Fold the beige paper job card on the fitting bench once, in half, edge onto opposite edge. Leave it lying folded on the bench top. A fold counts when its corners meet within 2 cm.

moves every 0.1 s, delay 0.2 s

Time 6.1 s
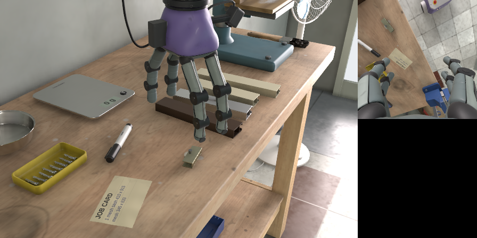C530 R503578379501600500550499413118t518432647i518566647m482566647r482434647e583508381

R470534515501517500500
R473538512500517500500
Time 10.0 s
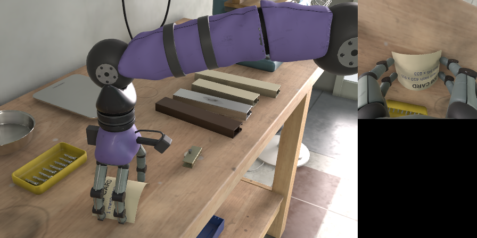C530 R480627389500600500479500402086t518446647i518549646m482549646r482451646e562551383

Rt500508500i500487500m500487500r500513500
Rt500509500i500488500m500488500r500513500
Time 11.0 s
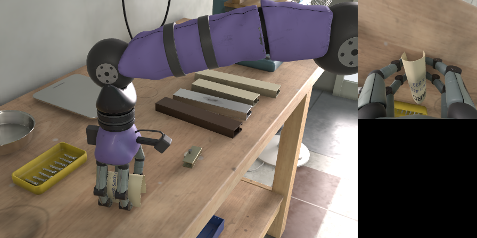C530 R480626389500600500479500402027t518475647i518518646m482517646r482482646e562551383

Rt500503499i500495499m500495499r500505499
Rt500505498i500488497m500488497r500512497
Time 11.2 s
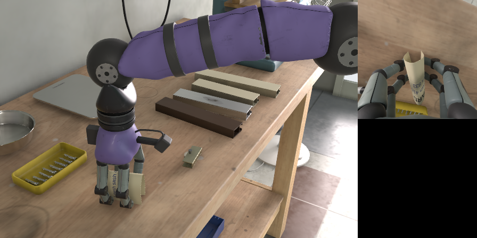C530 R480626390500600500479500402021t518480647i518517646m482516646r482482646e562551383

Rt500508497i500484495m500484495r500516495
Rt500508497
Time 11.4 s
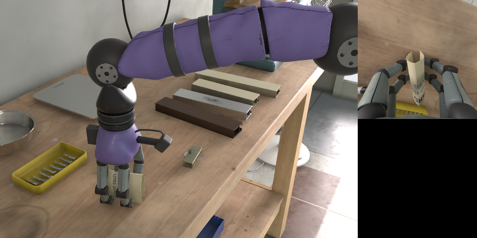C530 R480627390500600500479500402015t518481646i518513646m482513646r482487646e562551383

Rt500506498m500491497
Rt500502500i500497500m500493498r500507498
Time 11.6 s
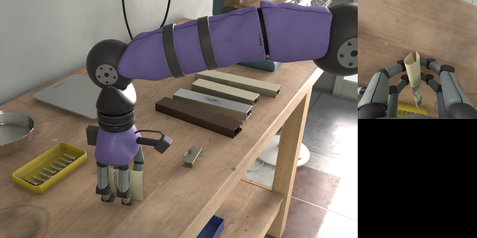C530 R480627389500600500479500402000t518487644i518503643m482507644r482492644e562551383

Rt500500501i500500501m500495499r500504499
Rt500499501i500502502m500497500r500503500
Rm500498500
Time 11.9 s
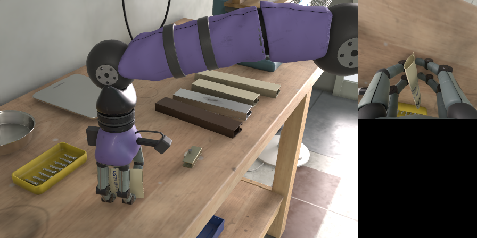C530 R480627389500600500479500402000t518487645i518503644m482507645r482491645e562551383

Ri500502501r500502500
Rt500499501i500502501m500499500
R500500500t500498501i500504501m500501500r500499500
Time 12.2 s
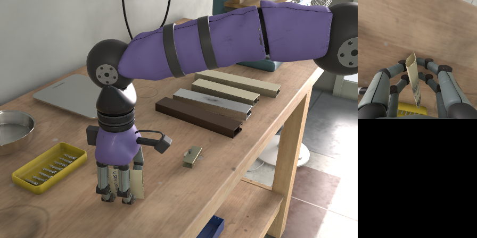C530 R480627389500600500479500402003t518486645i518505645m482507646r482491646e562551383

Rt500489502i500515503m500513502r500488502
R500499500t500479501i500527502m500526501r500475501
R500499500501501500500t500476501i500530501m500530501r500472501
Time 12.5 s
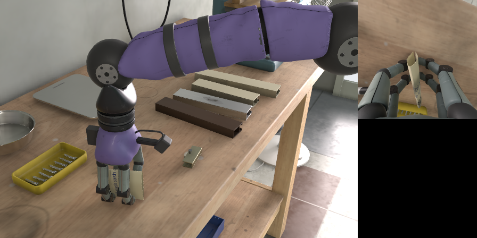C530 R480627389500600500479500402009t518485646i518509646m482509646r482489646e562551383

Ri500527499m500526499r500475499
R500499500500500500500i500521498m500519498r500488499
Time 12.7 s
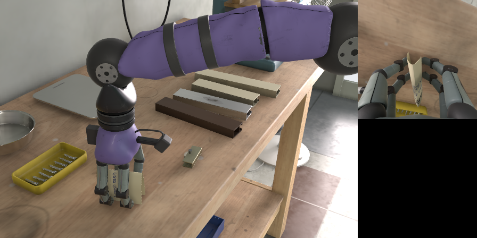C530 R480626390500600500478500402042t518468647i518526647m482527647r482472647e562550383

R500498500i500514498m500510499r500496500
R500496500i500502500m500501500
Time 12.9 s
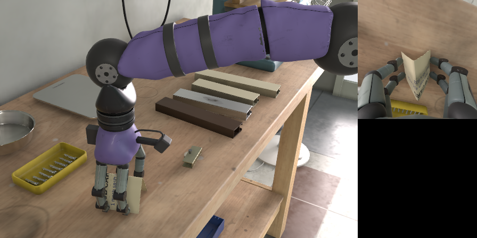C530 R480626389500600501478501402063t518461647i518540646m482540646r482460646e562550383

R500494500t500503500i500495501m500495501r500504501
R500490500r500504500
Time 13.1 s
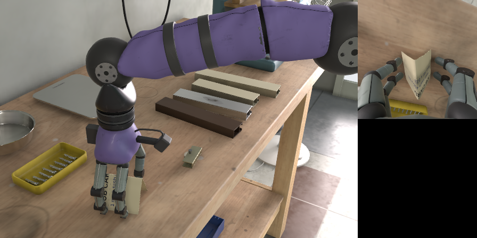C530 R480625389500600500478500402069t518461647i518546646m482544646r482460647e562550383

R500488500t500508500i500491501m500491501r500508500
R501488500t500512499i500488500m500488500r500512499
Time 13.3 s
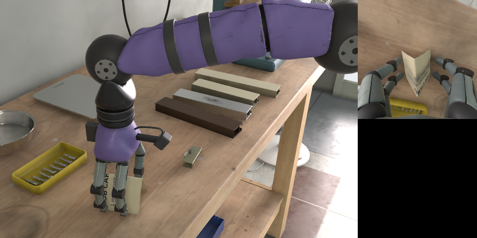C530 R480623389500600500478500402062t518463647i518541646m482540647r482462647e562549383

R501489500t500513500i500488500m500488500r500512500
R500491500t500506500i500488500m500488500r500505500
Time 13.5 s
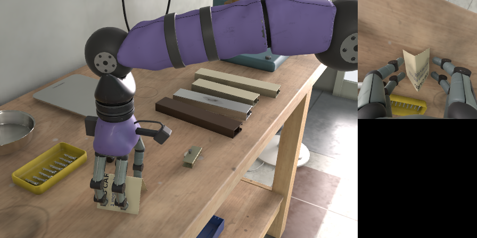C530 R480620389500600500478500402047t518471647i518534647m482532647r482470647e562548383

R500494500t500504500i500495500m500495500r500505500
Ri500495500m500496500
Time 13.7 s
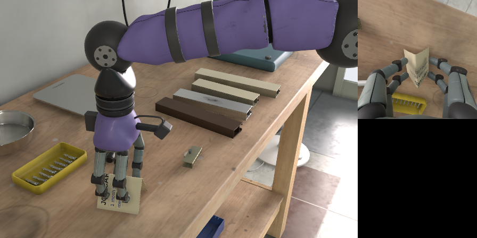C530 R480619389500600500478500402037t518476647i518529647m482527647r482474647e562548383

Rt500504499i500496499m500496499r500505499
Rt500501500i500498500m500498500r500502500
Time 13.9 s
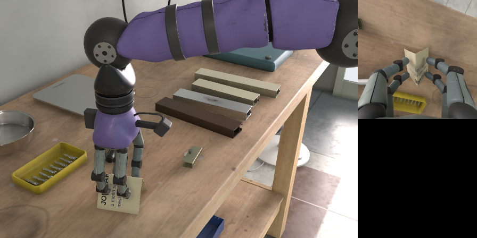C530 R480618389500600500478500402034t518476647i518526647m482525647r482475647e563547383

Ri500498500
Rt500504500i500496500m500496500r500504500
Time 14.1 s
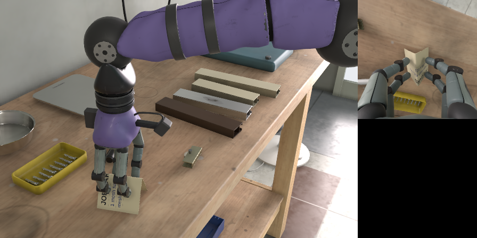C530 R480618389500600500478500402030t518478647i518524647m482523647r482477647e563547383

R500499501500499500500t500505500i500495500m500495500r500505500
R500498501t500505500i500495500m500495500r500505500
R500498501499499500500t500505500i500495500m500495500r500505500
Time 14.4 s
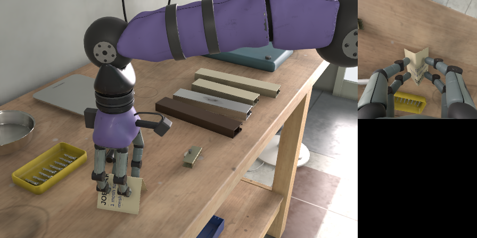C530 R480618389500600500479500402024t518481646i518521646m482520647r482480646e562547383

R500498500t500505500i500495500m500495500r500505500
R500498500t500505500i500495500m500495500r500505500
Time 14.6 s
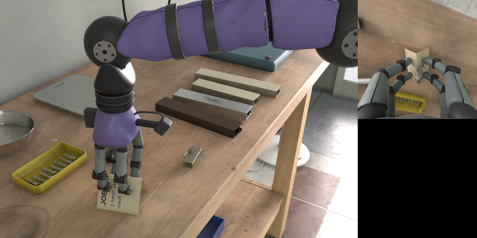C530 R480618390500600500479500402020t518483647i518519647m482518647r482482647e562548383

R500497500t500505500i500495500m500495500r500505500
Rt500505500i500495500m500494500r500505500
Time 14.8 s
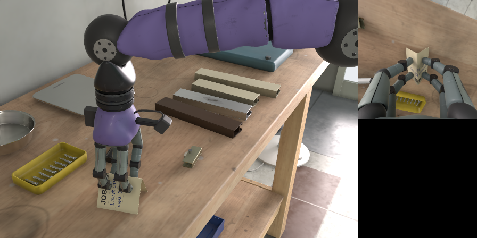C530 R480618390500600500480500402014t518486647i518516647m482516647r482485647e562548384

R501497501t500505500i500495500m500494500r500505500
R501496500t500505500i500494500m500494500r500505500
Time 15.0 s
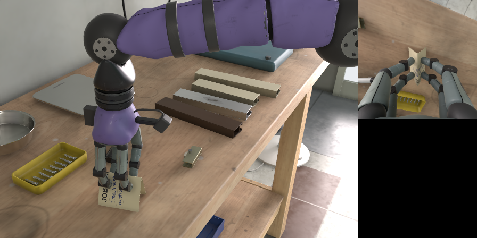C530 R480617390500600500480500402009t518489647i518514647m482513647r482487647e562548384

R500495500t500505500i500494500m500494500r500506500
R500496500t500505500i500494500m500493500r500506500
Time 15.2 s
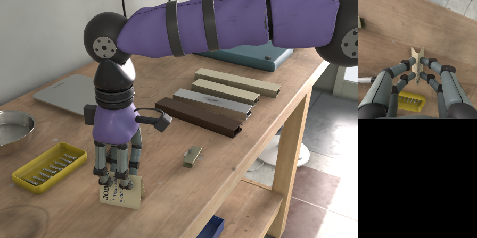C530 R480616390500600500480500402004t518492647i518511647m482510647r482490647e563547384

R500497500t500506499i500493499m500493499r500506499
Ri500492499m500492499r500508499
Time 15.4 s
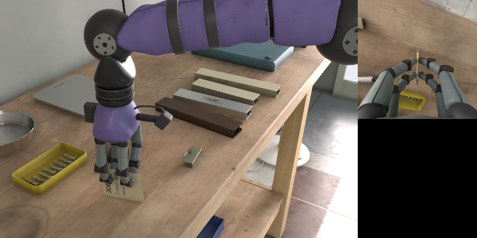C530 R480615390500600500480500402000t518493647i518509648m482508648r482492647e563547384

R500500501497500501500i500493497m500492497r500507497
R501500503490500502500t500512494i500483492m500482491r500517492
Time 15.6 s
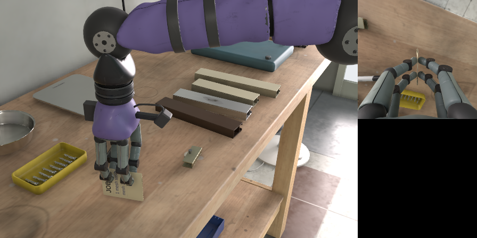C530 R480615390500600500480500402000t518494648i518509648m482507649r482491648e563547384

R501500504484500503500t500519490i500474486m500473485r500526485
R501501504482500504500t500522488i500470483m500469481r500530482
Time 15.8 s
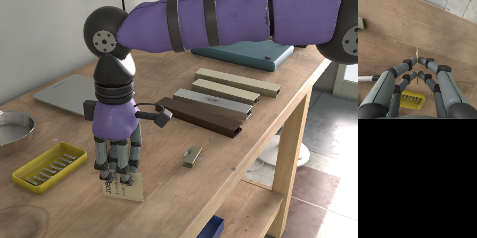C530 R480615390499600496480496402000t518493648i518509648m482507649r482491649e563545386

R501502504482500504500t500520489i500473484m500472483r500528484
R501503503482500504500t500510494i500484491m500484490r500516491
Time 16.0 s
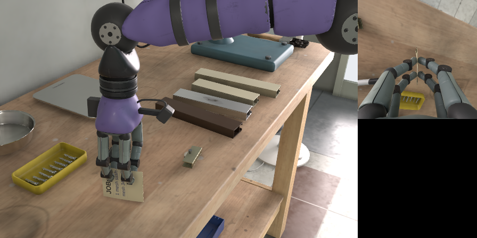C530 R480615390496598483480482404000t518494648i518509648m482507649r482492648e565544392

R501504504485500503500t500502498i500494497m500495496r500506497
R501503505t500492499i500505499m500506498r500494499
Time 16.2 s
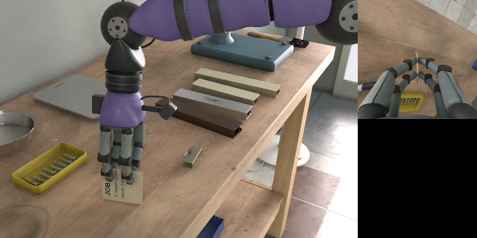C530 R480616391493594466481466408000t518494648i518509648m482508649r482492648e566544398

R501503507498500500500t500497499i500501499m500501498r500498499
R502504509t500492499i500507499m500507499r500492499
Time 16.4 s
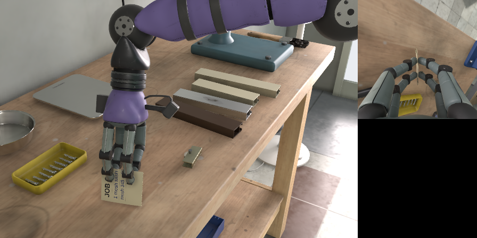C530 R480616391492592461481460410000t518493647i518508647m482509648r482493647e566545401

R502505511t500497500i500503500m500503500r500497500
R502505510t500493500i500508500m500508500r500492500
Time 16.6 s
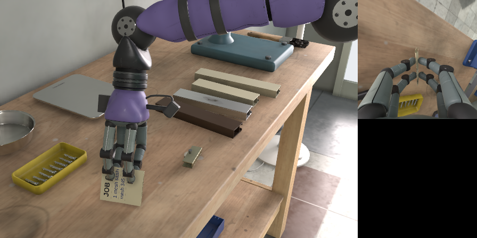C530 R481617393492591460481459411005t518489647i518510647m482510646r482490647e566546402

R502505509t500496500i500504500m500504500r500496500
R503503510t500492500i500509500m500509500r500491500
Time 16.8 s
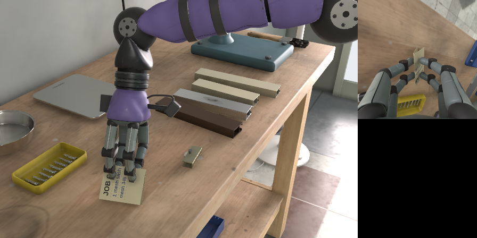C530 R481618395492591460481459411011t518486646i518513646m482513646r482487646e566547403

R502501508t500493500i500508500m500508500r500492500
hold
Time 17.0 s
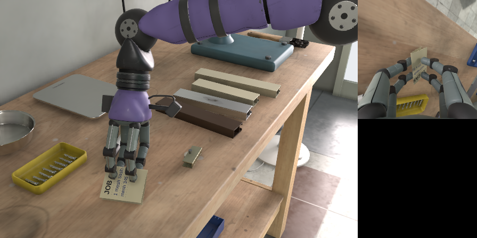C530 R482619398492591460481459411020t518482646i518518646m482518646r482483646e567547404

R500500500
hold
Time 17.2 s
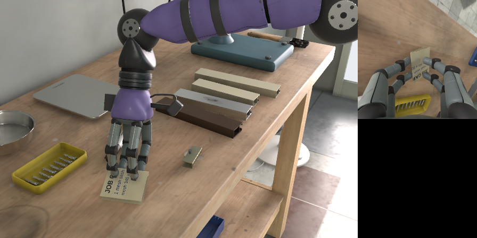C530 R482619399492591460481459411028t518478646i518522646m482522646r482478646e567548405

hold
hold
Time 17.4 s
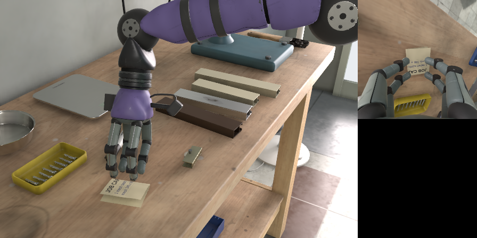C530 R482619399492591460481459411032t518476646i518524646m482524646r482476646e567548405

R499502496
R499504493
R499506492
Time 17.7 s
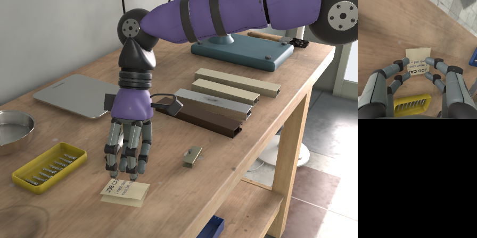C530 R482620399492591460481459411032t518476646i518524646m482524646r482476646e566548404

R499506495500500501500
R499507497
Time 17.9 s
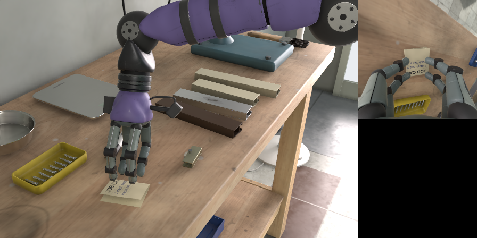C530 R481621396492591460481459411032t518476646i518524646m482524646r482476646e566548404

R500506499
R500505500
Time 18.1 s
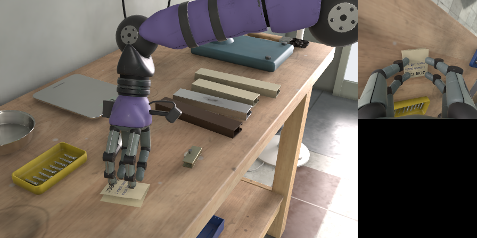C530 R481623396491591460482459411032t518476646i518524646m482524646r482476646e566548404

R500503500
R500503500
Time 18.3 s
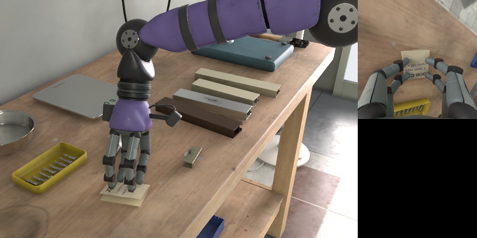C530 R481624395491591460482459411032t518476646i518524646m482524646r482476646e566548404

R500503500
hold
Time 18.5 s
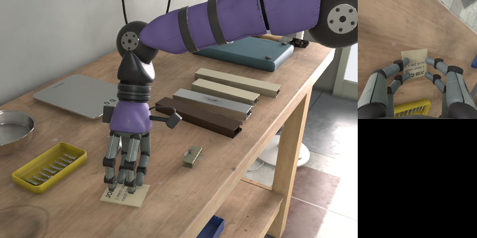C530 R481624395491591460482459411031t518477646i518524646m482524646r482476646e566548404

Rt500498501
Rr500499501
Rt500497501
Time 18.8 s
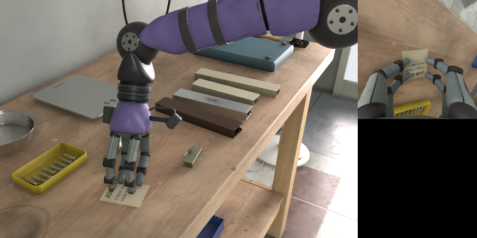C530 R481624396491591460482459410031t518478646i518524646m482524646r482477646e566549404

R500501500
R500497500
R501491500t500493501i500503500m500503500r500496500
R505480502t500487501i500508500m500508500r500490500
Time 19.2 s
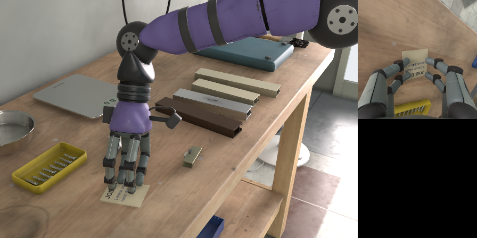C530 R481623395491591460482459411033t518476647i518524646m482524646r482476647e566548403

R509470505t500497500i500503500m500503500r500497500
R513461507t500496500i500506500m500506500r500494500
